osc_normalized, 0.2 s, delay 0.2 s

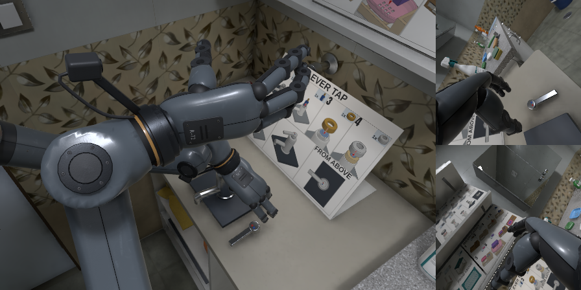R 536 75 580, 57 82 7, 82 -57 2, 96, tips 17 -13 122, 29 106 124, 6 107 125, -18 107 121. L 609 163 113, 33 15 -93, -46 89 -2, 69, tips 16 -4 124, 27 -90 125, 6 -89 125, -13 -41 65. Camera 409 -247 780, 18 67 -72, 96 -26 0

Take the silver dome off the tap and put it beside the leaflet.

[0.000, 0.000, 0.000, 0.000, 0.000, 0.000, -1.00, 0.000, 0.000, 0.000, 0.000, 0.000, 0.000, 0.000, 0.000, 0.000, 0.000, 0.000, 0.000, -0.090, 0.285, 0.034, -0.010, 0.019, 0.000, -0.49, 0.000, 0.000, 0.000, 0.000, 0.000, 0.000, 0.000, 0.000, 0.000, 0.000, 0.000, 0.000]
